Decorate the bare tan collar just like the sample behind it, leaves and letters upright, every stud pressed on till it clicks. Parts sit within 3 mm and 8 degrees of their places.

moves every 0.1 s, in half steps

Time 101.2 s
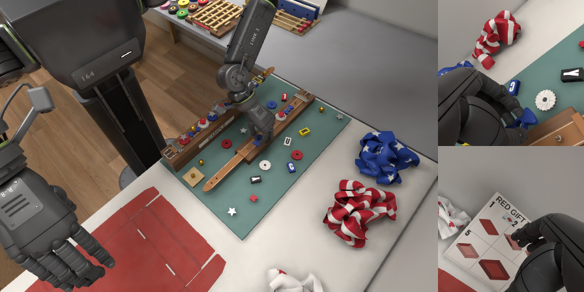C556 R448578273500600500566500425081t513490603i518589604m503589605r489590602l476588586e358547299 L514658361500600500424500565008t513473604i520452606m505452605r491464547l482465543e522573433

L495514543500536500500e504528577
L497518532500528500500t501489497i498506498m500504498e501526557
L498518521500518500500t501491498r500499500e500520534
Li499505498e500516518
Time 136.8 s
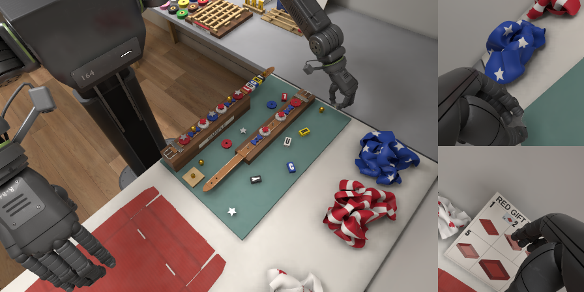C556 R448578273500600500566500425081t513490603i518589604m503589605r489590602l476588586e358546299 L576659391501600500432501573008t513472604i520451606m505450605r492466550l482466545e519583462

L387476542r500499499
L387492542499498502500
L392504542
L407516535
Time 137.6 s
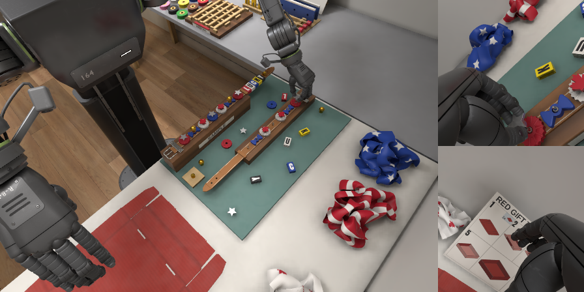C556 R448578273500600500566500425081t513490603i518589604m503589605r489590602l476588586e358546299 L548660401500600500431500572008t513472604i520451606m505450605r492465549l482466545e509583482

hold
hold
hold
L497504501
L499508502
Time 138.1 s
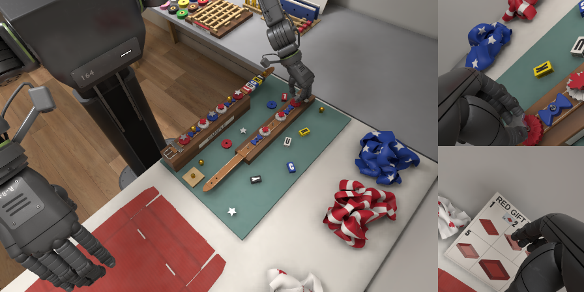C556 R448578273500600500566500425081t513490603i518589604m503589605r489590602l476588586e358546299 L548660401500600500431500572008t513472604i520451606m505450605r492465549l482466545e509583482

L499512502
L499510502
L497506501
hold
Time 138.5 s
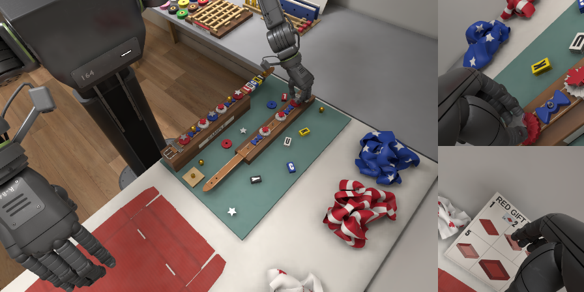C556 R448578273500600500566500425081t513490603i518589604m503589605r489590602l476588586e358546299 L548662401500600500431500572008t513472604i520451606m505450605r492465549l482466545e510583481

hold
hold
L498502499t501489497i499506498m500506497r500499499
L498506499t501485495i499508497m500508496l500500499
L499508502l500499499
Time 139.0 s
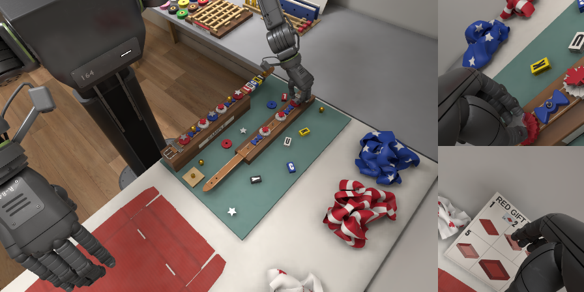C556 R448578273500600500566500425081t513490603i518589604m503589605r489590602l476588586e358546299 L548663401500600500431500572007t513472604i520451605m506451605r492465549l482466544e510583481

L497508501r500499499
Lt502485495l500499499
hold
hold
L497500501t502487496i499506498m499506498r500500499
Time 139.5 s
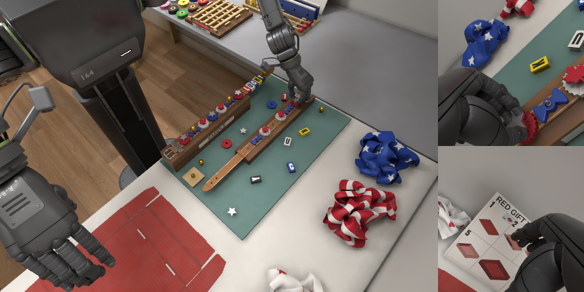C556 R448578273500600500566500425081t513490603i518589604m503589605r489590602l476588586e358546299 L548664401500600500431500572007t513472604i520452605m506452604r492464548l482465543e510583480

L497498501t501490497i499504499m499504498
L497494501t501492498i499503499m499503499
L498492499t501494498i499502499m500502499r500500501l501501501
L498490499t501495499r500501502
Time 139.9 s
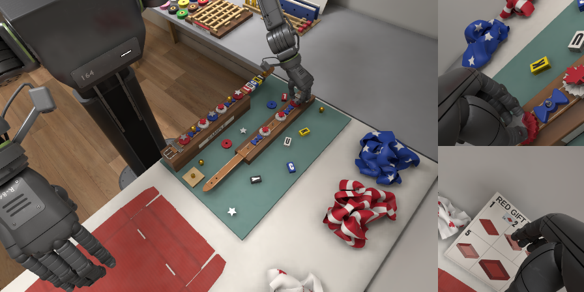C556 R448579273500600500566500425081t513490603i518589604m503589605r489590602l476588586e358546299 L548663401500600500431500572008t513472604i520451605m505451605r492464547l482465543e510583481

L498488499t501496499m500501499r500501503l501501502
L497490501i500502500l500501502
Lt501496499m500501500r500501503l500501502
Ll500501502
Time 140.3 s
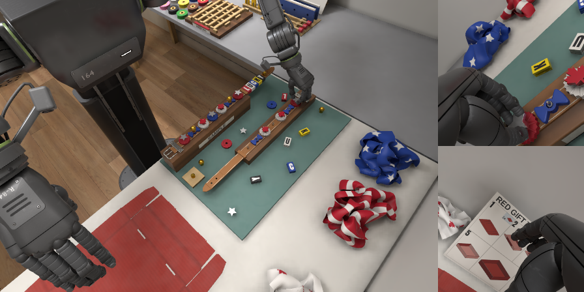C556 R448578273500600500566500425081t513490603i518589604m503589605r489590602l476588586e358546299 L548662401500600500431500572009t513472605i520450606m505450605r492465550l482466545e510583481

Lt500497499l500500502
Lr500500502
Lt500499500l500500501
hold
Lt500499500
L499500502l500500501
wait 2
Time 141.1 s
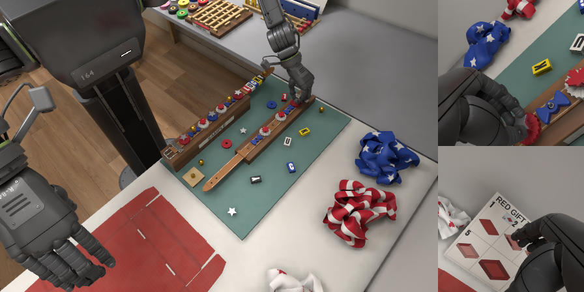C556 R448578273500600500566500425081t513490603i518589604m503589605r489590602l476588586e358546299 L548662401500600500431500572007t513471604i520451606m505451605r492466553l482467548e510583481

L507486499i500501500
L520472497500502500500t500499500i500501500
L549468490500508500500t500501500i500499500m500499500
L575474483500512500500t500506500i500493500m500494500r500500501
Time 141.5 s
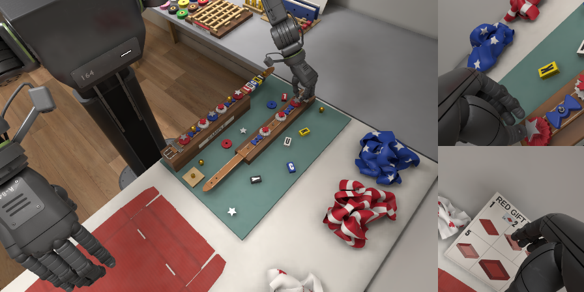C556 R448578273500600500566500425081t513490603i518589604m503589605r489590602l476588586e358546299 L552659401500600500432500573005t513470604i520452606m505451605r492466553l482467548e510583481

L591490478500514500500t500509500i500490500m500491500l500500501
L591500478499512497500r500500502
L570512483499510497500e529498445
L544518489
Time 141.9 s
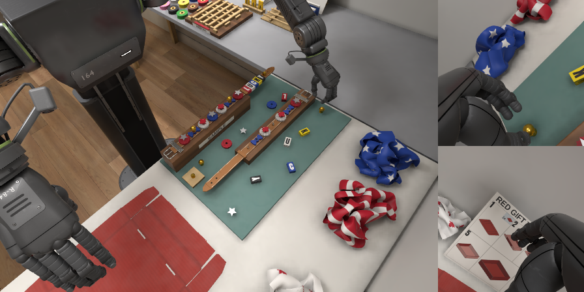C556 R449579273500600500566500425081t513490603i518589604m503589605r489590602l476588586e358546299 L567659397499600500438499578023t513478604i520442606m505443605r492466555l482467549e515583472

L522514496
hold
hold
hold
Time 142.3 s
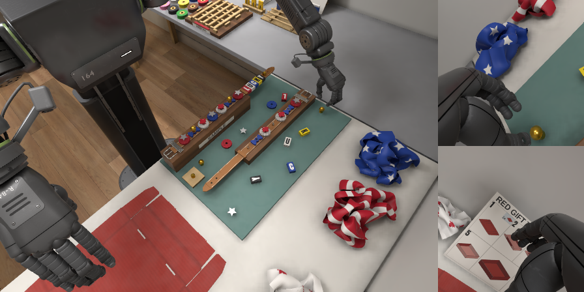C556 R448578273500600500566500425081t513490603i518589604m503589605r489590602l476588586e358546299 L570661397500600500438500579024t513479604i520442606m505442605r492466555l482467549e516583469

Ll501501501
hold
L497508501
L497524501
L496540503
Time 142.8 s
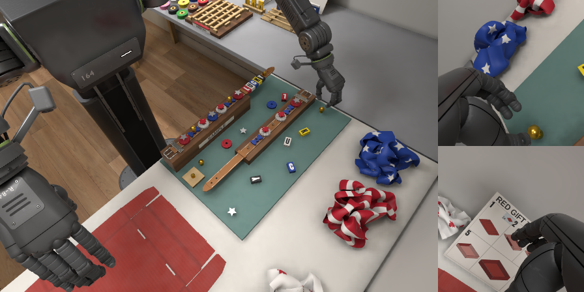C556 R448578273500600500566500425081t513490603i518589604m503589605r489590602l476588586e358546299 L570663397500600500439500579024t513479604i520442606m505442605r492466555l482468550e517583468

L498550504
L499548502
L497540501
L497526501
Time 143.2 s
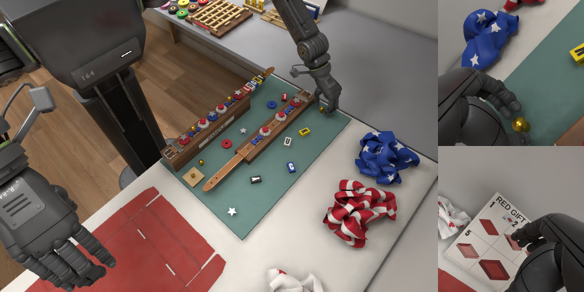C556 R448578273500600500566500425081t513490603i518589604m503589605r489590602l476588586e358546299 L570671397500600500439500579024t513479604i520442606m505442605r492466555l482468550e518586465

hold
hold
hold
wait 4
L496496498
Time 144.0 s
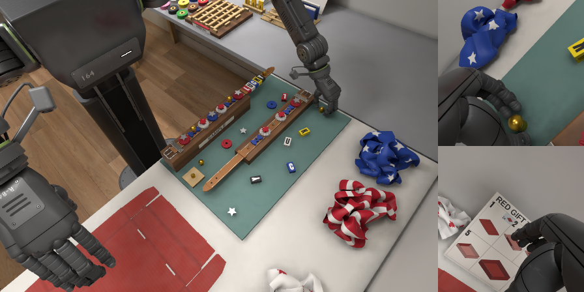C556 R448578273500600500566500425081t513490603i518589604m503589605r489590602l476588586e358546299 L570672397500600500438500579024t513479604i520442606m505442605r492466555l482468550e518586464

hold
hold
L497498501
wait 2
Lt500496500i500506499m500505500
hold
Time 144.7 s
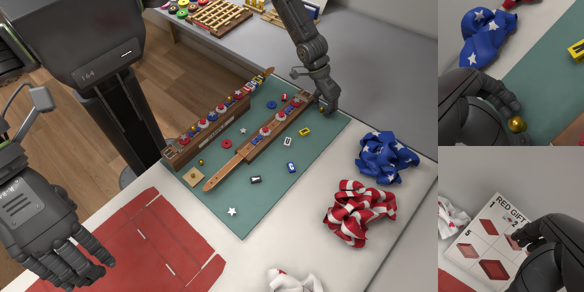C556 R448578273500600500566500425081t513490603i518589604m503589605r489590602l476588586e358546299 L570672397500600500438500579022t513478604i520443605m505443605r492466555l482468550e518586464

Li500506500
Lt500497500i500504500m500505500
Lt499497500i500504500m500505500
Lt499497500i500505500m500505500
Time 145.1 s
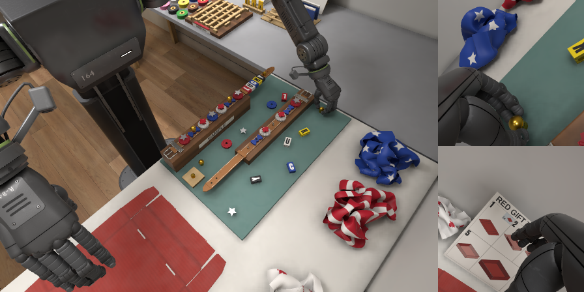C556 R448578273500600500566500425081t513490603i518589604m503589605r489590602l476588586e358546299 L570672397500600500438500579012t513475604i520450605m505449605r492466555l482468550e518586464

Lt500501500i500504500m499500500
Lt500501500i499505500m500499500
Lt500495499i499501499m500503499l500500499
Lt501492498r500500498l500500498
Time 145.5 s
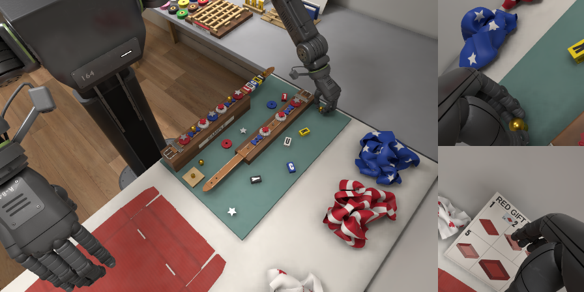C556 R448578273500600500566500425081t513490603i518589604m503589605r489590602l476588586e358546299 L570672397500600500438500579012t512476605i520453606m505450605r492466555l482468550e518586464

Lm500504499
Lt501494499r500500497l500500498
Li499503499
Lt500495499r499500498l500499498
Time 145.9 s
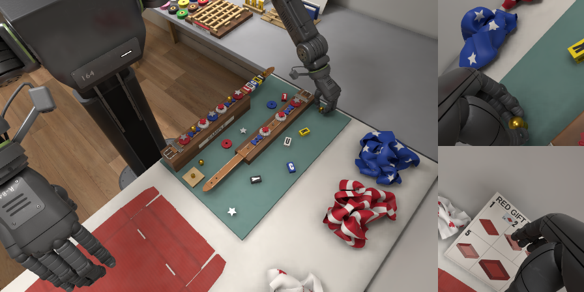C556 R448578273500600500566500425081t513490603i518589604m503589605r489590602l476588586e358546299 L570672397500600500438500579010t513474604i520451605m505450606r492466553l482468548e518586464

L497494501
L497476501
L491454500
L474428498500502500500
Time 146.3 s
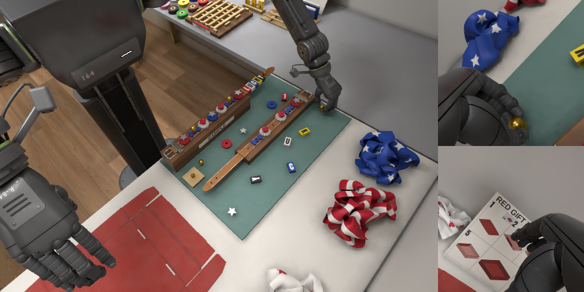C556 R448578273500600500566500425081t513490603i518589604m503589605r489590602l476588586e358546299 L570669397500600500438500579010t513474605i520451605m505450606r491466551l482467547e517585466

L451416494500506500500
L420428494500508500500t499494498r500499499l500500499
L396452492500512500500t499493498m500504498
L383480490500512500500r500499498l500499499
